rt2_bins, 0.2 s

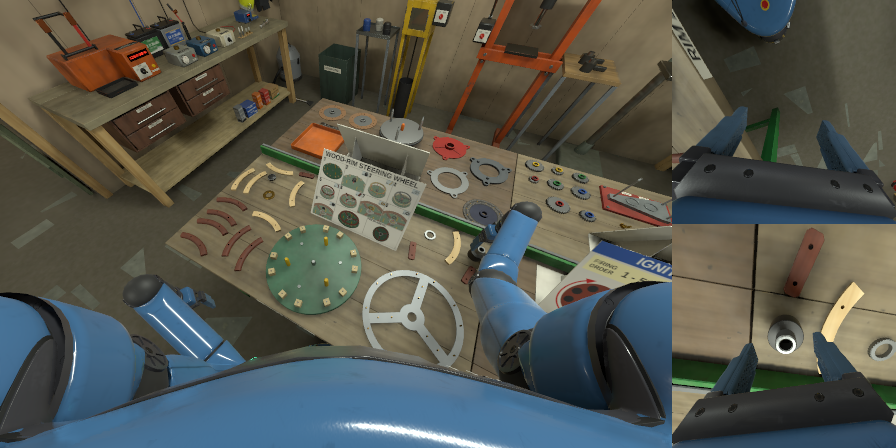R 495 -585 72, 0 0 -100, 16 99 0, 75. L 270 442 101, 0 0 -100, -50 86 0, 94. Base. Camera 101 -2 848, 55 -1 -83, -2 -100 0

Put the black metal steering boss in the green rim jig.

0 130 129 107 128 128 126 52 128 128 128 128 128 128 0 128 128 128
